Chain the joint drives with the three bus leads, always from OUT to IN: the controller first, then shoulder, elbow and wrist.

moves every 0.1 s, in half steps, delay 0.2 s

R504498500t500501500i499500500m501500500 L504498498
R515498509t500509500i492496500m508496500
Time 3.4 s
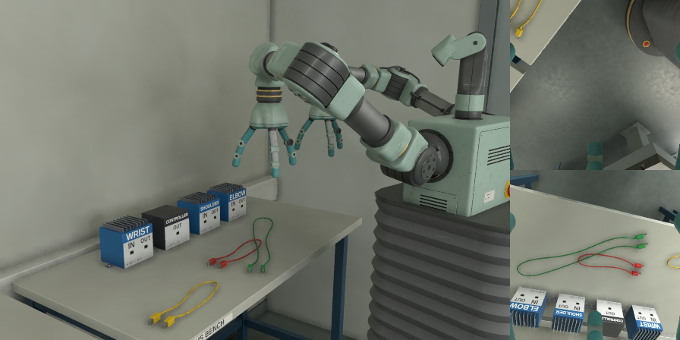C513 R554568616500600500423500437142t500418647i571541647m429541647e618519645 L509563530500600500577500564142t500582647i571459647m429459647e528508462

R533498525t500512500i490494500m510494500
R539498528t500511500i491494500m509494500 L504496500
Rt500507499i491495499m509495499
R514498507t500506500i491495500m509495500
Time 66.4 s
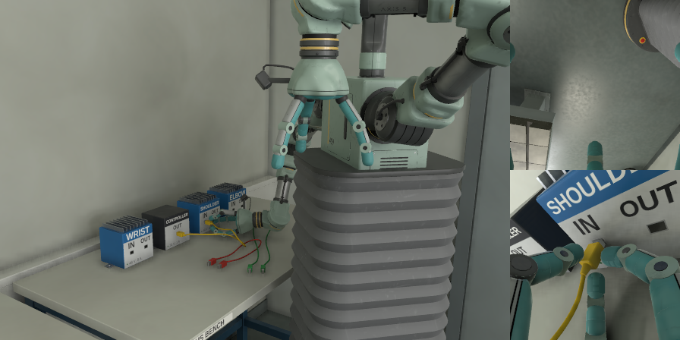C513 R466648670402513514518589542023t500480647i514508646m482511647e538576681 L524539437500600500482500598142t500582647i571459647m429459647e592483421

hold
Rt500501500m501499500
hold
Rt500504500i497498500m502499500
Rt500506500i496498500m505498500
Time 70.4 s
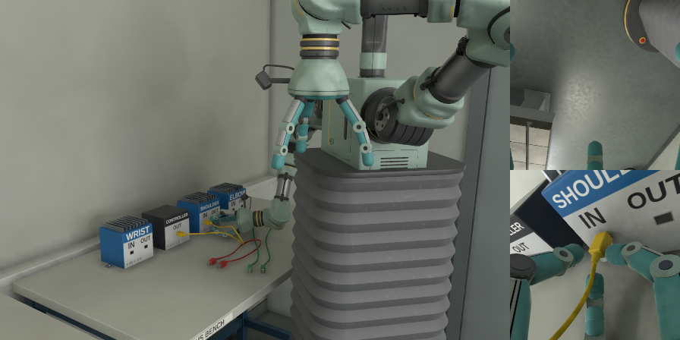C513 R467648668402516515521589541025t500480647i518510647m482510646e539574682 L524539437500600500482500598142t500582647i571459647m429459647e592483420

R575486518
R581476516504496501500
R585460515515490502500
R577440509528480503500
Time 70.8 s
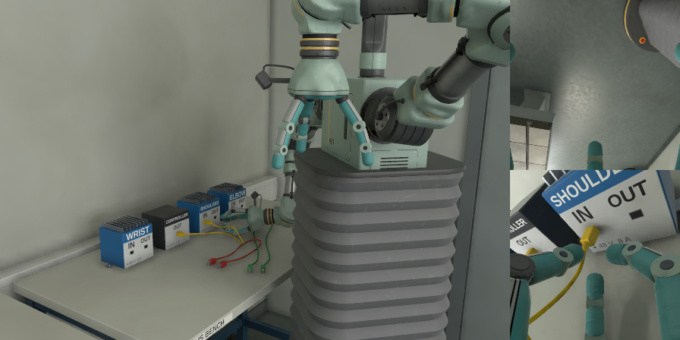C513 R477646671403516515521589541025t500480646i517510647m482510646e542571684 L524539437500600500482500598142t500582647i571459647m429459647e592483421

R559422495540470504500
R536416472549462504500
R515430440555458504500
R505450414555458504500
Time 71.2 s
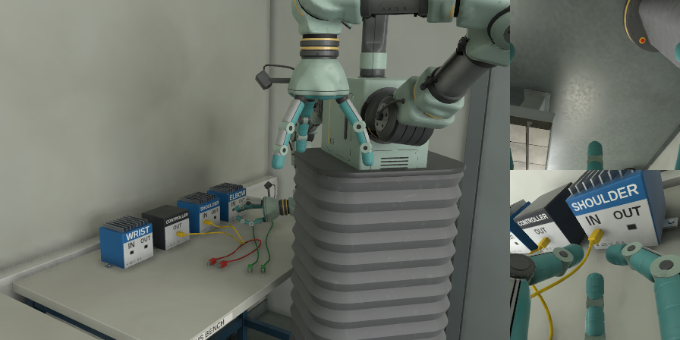C513 R489636672401513506514581557024t500480646i517510647m482510646e546563689 L524539437500600500482500598142t500582647i571459647m429459647e592483421

R498472397555458504500
R495484394555456504500
R493494392557456504500
R493500392557456504500
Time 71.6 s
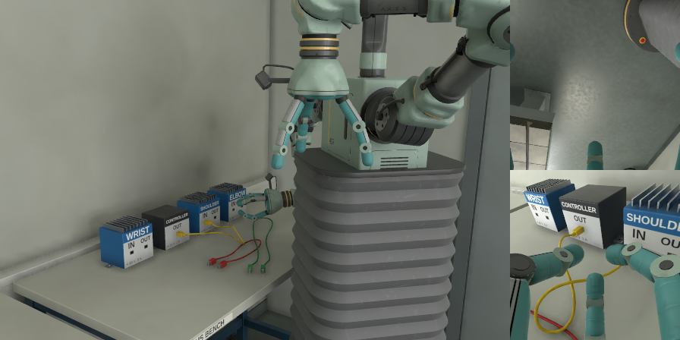C513 R490628657402513486496558581024t500480646i517510647m482510646e546555691 L524539437500600500482500598142t500582647i571459647m429459647e592483421

R491506393555458504500
R493510392554456502500
R491514393554456502500
R491518393556456502500e479514491
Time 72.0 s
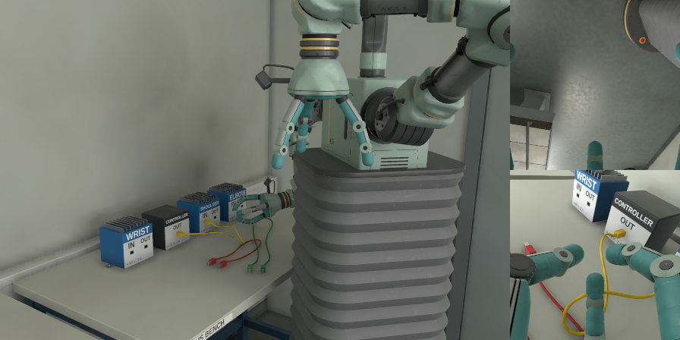C513 R489629638408519467473528592024t500480646i517510647m482510646e544556691 L524539437500600500482500598142t500582647i571459647m429459647e592483421

R491526395557458504500e477522490
R490532399557458504500
R493540409554458502500
R493544423554456502500
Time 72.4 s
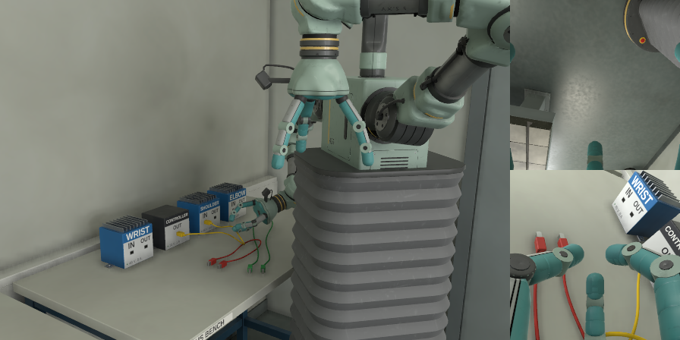C513 R487633619417531453450497587024t500480646i517510647m482510646e541558689 L524539437500600500482500598142t500582647i571459647m429459647e592483421

R496544445554456502500
R497540466552458503500
R499532482546464501500
R500522492535472501500
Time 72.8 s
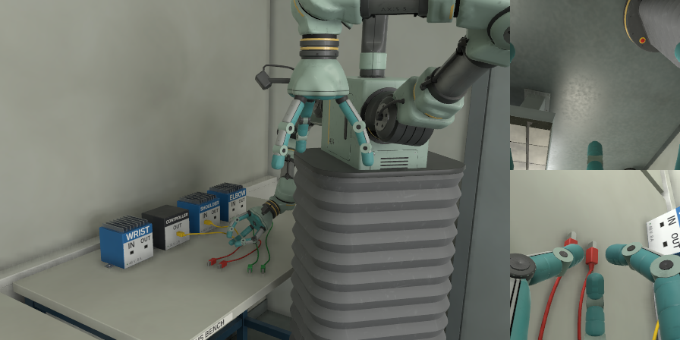C513 R486642606429546446431471566024t500480646i517510647m482510646e538564687 L524539437500600500482500598142t500582647i571459647m429459647e592483421

R501510498521484501500
hold
hold
hold
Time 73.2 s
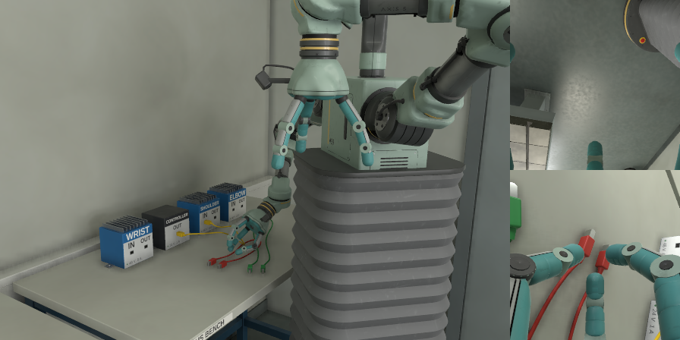C513 R486646605437556446422459548024t500480646i517510647m482510646e534564686 L524539437500600500482500598142t500582647i571459647m429459647e592483421

hold
hold
hold
R501500502
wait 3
R488504493
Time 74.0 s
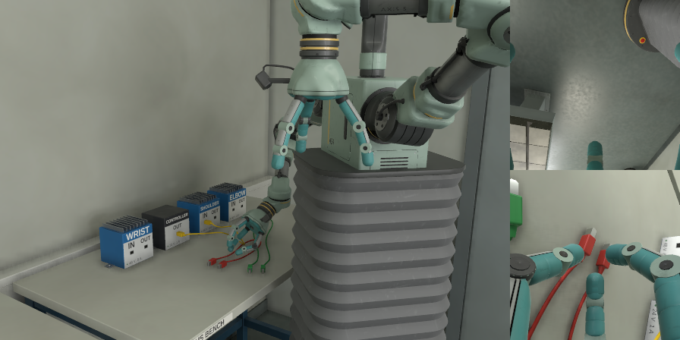C513 R486646605437556446422459548024t500480646i517510647m482510646e534564686 L524539437500600500482500598142t500582647i571459647m429459647e592483421

R475510484502498499500
R465522476500496500500
R465528476
R472532480500496500500
R482528486501494502500
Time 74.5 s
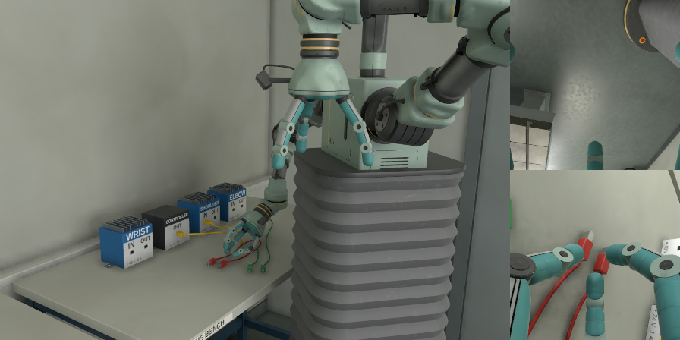C513 R482648603438557446422459547024t500480646i517510647m482510646e532566684 L524539437500600500482500598142t500582647i571459647m429459647e592483421

R490524494
R497516497500496500500
R500508500500498500500
R502502499
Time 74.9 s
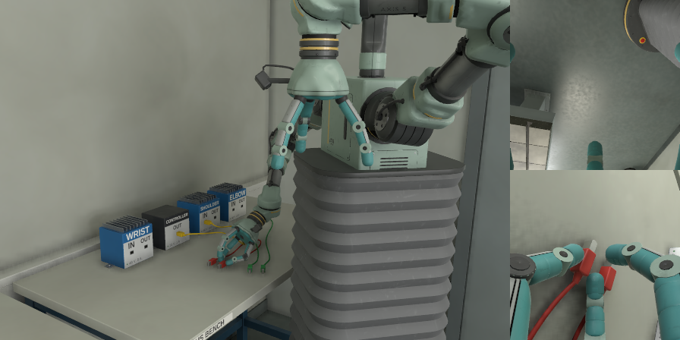C513 R478653600439556444421458545024t500480646i517510647m482510646e530572681 L524539437500600500482500598142t500582647i571459647m429459647e592483421

hold
hold
hold
Rt500504500i496497500m504498500
